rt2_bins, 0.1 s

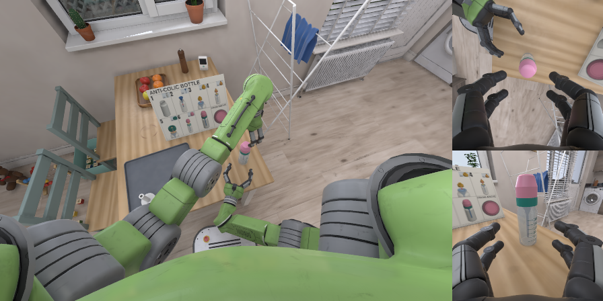R 406 -124 833, 90 -43 -6, -43 -90 0, 89, tips 19 -53 146, 18 52 146, -18 52 146, -18 -52 146. L 491 -163 1006, 0 0 -100, 93 37 0, 70, tips 18 43 147, 18 -43 146, -18 -43 146, -18 43 147. Base. Camera 98 -11 1604, 49 -7 -87, -14 -99 0

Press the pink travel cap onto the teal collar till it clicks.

1 128 128 128 128 128 128 74 128 128 128 128 128 128 128 128 128 128 128 128 128 128 128 128 128 128 113 128 128 128 128 128 128 128 128 128 128 128 128 128 128 128
